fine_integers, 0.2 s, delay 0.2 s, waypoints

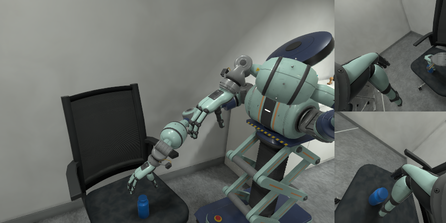R 737 -77 645, -1 0 -100, 99 -12 -1, 96, tips 15 -12 123, 21 106 124, 4 106 125, -13 107 122. L 579 161 1049, 0 0 -100, -100 0 0, 96, tips 15 12 123, 21 -106 124, 4 -106 125, -13 -107 122. Camera 947 677 1388, -37 -84 -41, -91 40 0
73678,-7705,64518,-23460,-20808,84,9600,1496,-1200,12307,2111,10568,12423,396,10621,12530,-1254,10671,12162,57881,16078,104918,-22215,22204,23,9600,1500,1195,12310,2112,-10564,12424,399,-10617,12530,-1257,-10692,12153

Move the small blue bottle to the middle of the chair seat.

73952,-7695,62871,-23520,-20854,39,9600,1493,-1193,12310,2113,10562,12425,394,10616,12531,-1256,10666,12164,57860,16129,104919,-22211,22202,12,9600,1500,1195,12310,2112,-10564,12424,399,-10617,12530,-1257,-10692,12153
